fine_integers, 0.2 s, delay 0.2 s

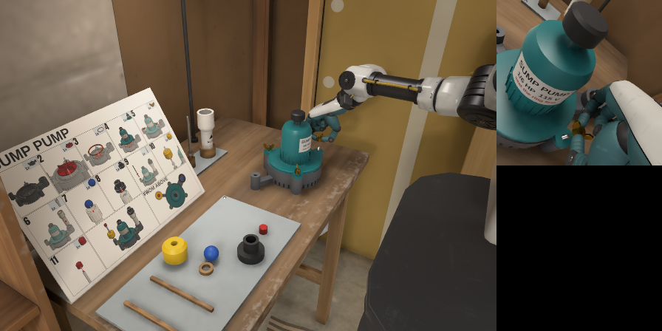R 440 -586 886, 0 0 -100, 100 -1 0, 3, tips 17 34 106, 19 58 108, 6 45 63, -10 43 56, -22 41 51. Base. Camera 110 361 1410, 44 -73 -52, -86 -51 0
43950,-58623,88561,-22289,-22132,-7,318,1727,3358,10610,1883,5835,10821,646,4517,6270,-1003,4250,5618,-2173,4147,5098,0,0,0

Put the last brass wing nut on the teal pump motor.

43982,-58600,87822,-22917,-22758,347,0,1803,3643,10471,1946,5360,10597,647,4518,6262,-1048,4200,5666,-2107,4060,5168,-6,-1,-4
